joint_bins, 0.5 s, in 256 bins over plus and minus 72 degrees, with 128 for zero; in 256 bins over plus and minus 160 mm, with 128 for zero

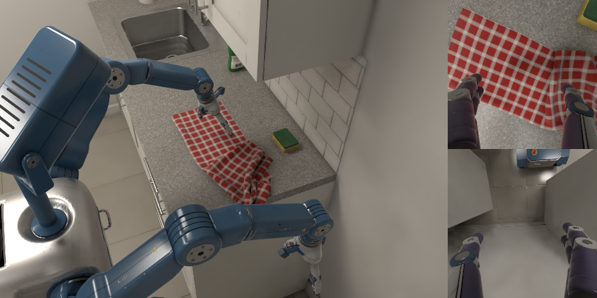R joints 131 0 65 0 -64 -90, 659 -224 1015, 0 0 -100, 0 100 0, 126, tips 0 -75 146, 12 74 147, -12 74 147. L joints 139 24 78 -27 -46 111, 652 423 1015, 24 10 -97, 39 -92 0, 126, tips 0 75 146, 12 -74 147, -12 -74 147. Torso joints 717. Camera 253 -686 2095, 25 65 -72, 93 -38 -2

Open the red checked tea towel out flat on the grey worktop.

128 128 128 128 128 128 255 128 128 128 128 128 128 128 128 128 116 142 111 119 130 128 255 128 128 128 128 128 128 128 128 128 128
